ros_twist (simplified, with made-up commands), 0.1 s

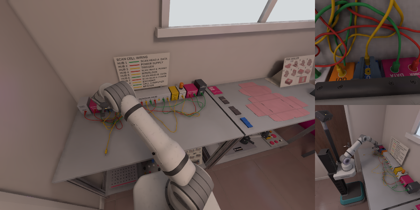R 700 374 48, 36 1 -93, -1 100 0, 11. Base. Camera 4 132 727, 70 -16 -70, -22 -97 0

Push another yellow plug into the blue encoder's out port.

twist: {linear: {x: 0.000, y: 0.000, z: 0.000}, angular: {x: 0.00, y: 0.00, z: 0.00}}
gripper: {position: 0.000}
cmd_vel: {linear: {x: 0.000, y: 0.000}, angular: {z: 0.00}}
